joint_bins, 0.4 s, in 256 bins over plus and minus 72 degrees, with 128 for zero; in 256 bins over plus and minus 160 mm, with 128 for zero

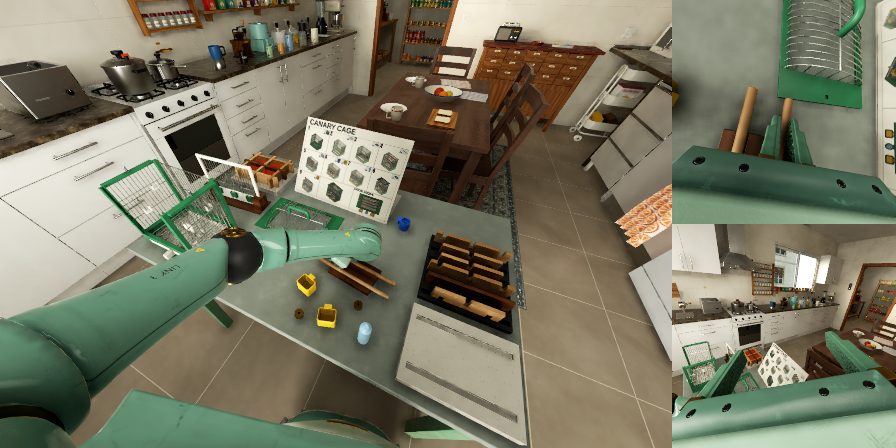R joints 94 56 -32 121 -126 75 -7, 467 -189 680, 81 59 -7, 58 -75 32, 110. L joints 66 2 -93 58 63 -100 -10, 565 90 23, 40 41 -82, 89 -39 24, 11. Torso joints 358. Base. Head 10 47. Camera 138 14 615, 68 12 -73, 17 -98 0

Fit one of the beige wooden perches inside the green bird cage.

128 128 128 128 128 128 128 255 131 131 131 137 133 118 132 0 128 128 128 128 128 128
